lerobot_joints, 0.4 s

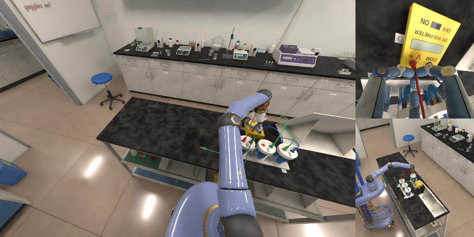R joints -14 75 -77 58 57 82 65, 630 -202 71, -8 -23 -97, -25 -94 24, 5, tips 0 -9 131, 10 5 132, -10 5 133. Torso joints 530. Base. Head 15 47. Camera 17 172 704, 66 18 -73, 26 -97 0
{"j1.pos": -14.0, "j2.pos": 75.0, "j3.pos": -76.6, "j4.pos": 57.8, "j5.pos": 57.0, "j6.pos": 82.0, "j7.pos": 64.8, "grip.pos": 4, "thumb_x.pos": 0.0, "thumb_y.pos": -9.5, "thumb_z.pos": 131.0, "index_x.pos": 10.2, "index_y.pos": 5.3, "index_z.pos": 132.3, "middle_x.pos": -9.8, "middle_y.pos": 4.8, "middle_z.pos": 132.6, "t1.pos": 530.0, "forward.pos": 0.0, "left.pos": 0.0, "turn_left.pos": 0.0, "pan.pos": 14.9, "tilt.pos": 47.0}

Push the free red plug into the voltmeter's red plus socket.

{"j1.pos": -14.1, "j2.pos": 75.9, "j3.pos": -75.8, "j4.pos": 58.4, "j5.pos": 57.4, "j6.pos": 80.8, "j7.pos": 64.8, "grip.pos": 0, "thumb_x.pos": 0.0, "thumb_y.pos": 0.2, "thumb_z.pos": 123.2, "index_x.pos": -6.8, "index_y.pos": -3.9, "index_z.pos": 117.5, "middle_x.pos": 7.2, "middle_y.pos": -4.4, "middle_z.pos": 117.7, "t1.pos": 529.5, "forward.pos": 0.0, "left.pos": 0.0, "turn_left.pos": 0.0, "pan.pos": 14.8, "tilt.pos": 47.0}
